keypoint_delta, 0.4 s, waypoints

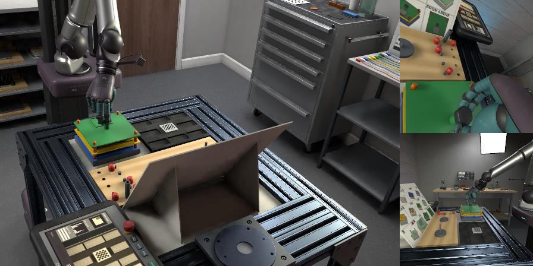R -230 684 1126, 0 100 0, -9 0 -100, 22, tips 14 27 124, 23 63 125, 6 64 126, -10 43 56, -22 42 51. Base. Camera 1643, 5 53 84, 100 -9 0

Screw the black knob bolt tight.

R501500499507499484492499518t503514497i499494498m500493498r500500500l500500500 B500500500
